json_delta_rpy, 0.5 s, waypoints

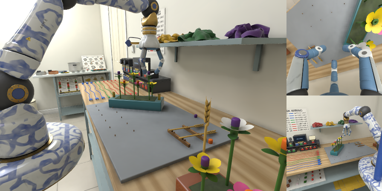R 537 115 226, -6 -4 -100, 83 56 -7, 50, tips 0 -33 146, 28 16 147, -29 17 146. Base. Camera 222 -549 323, 38 88 -28, 92 -40 -3

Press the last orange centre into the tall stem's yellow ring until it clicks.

{"arm": {"position": {"x": 47.5, "y": -184.8, "z": -57.3}, "rotation": {"roll": 1.3, "pitch": -1.8, "yaw": -0.8}, "thumb": {"thumb_x": 0.0, "thumb_y": -0.2, "thumb_z": -0.1}, "index": {"index_x": -0.3, "index_y": -0.3, "index_z": -0.1}, "middle": {"middle_x": -0.7, "middle_y": 0.6, "middle_z": 0.0}}, "base": {"forward": -0.1, "left": -0.2, "turn_left": 0.0}}
